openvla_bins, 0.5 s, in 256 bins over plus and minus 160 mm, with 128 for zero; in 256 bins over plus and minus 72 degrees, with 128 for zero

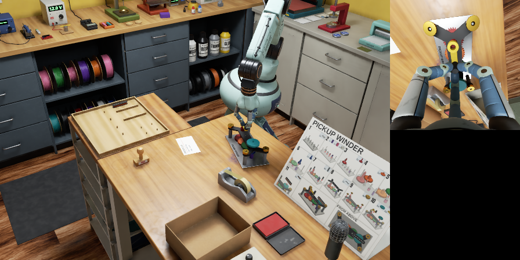R 217 -25 1641, 1 83 56, 92 21 -32, 10, tips 0 -13 145, 11 7 146, -11 7 146. Base. Camera 1824, 1 -83 -56

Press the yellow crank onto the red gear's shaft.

128 131 129 128 128 128 0 128 128 128 128 128 128 128 128 128 128 128 128
